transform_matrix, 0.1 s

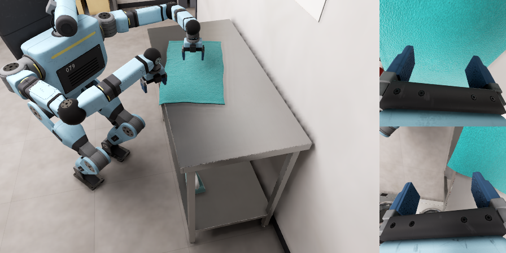R 546 73 1023, -13 7 -99, 41 91 1, 94. L 556 411 994, 0 1 -100, 86 51 0, 92. Camera 1281 -736 1887, -37 57 -73, 84 54 -1
right matrix: -0.903 0.408 -0.134 0.546 0.402 0.913 0.073 0.073 0.152 0.012 -0.988 1.023; gripper: 0.094
left matrix: -0.508 0.861 0.001 0.556 0.861 0.508 0.006 0.411 0.004 0.004 -1.000 0.994; gripper: 0.092

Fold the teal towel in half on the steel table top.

right matrix: -0.852 0.501 -0.153 0.570 0.491 0.865 0.101 0.095 0.183 0.011 -0.983 1.018; gripper: 0.086
left matrix: -0.508 0.861 -0.008 0.530 0.861 0.508 0.013 0.454 0.016 0.000 -1.000 0.993; gripper: 0.086
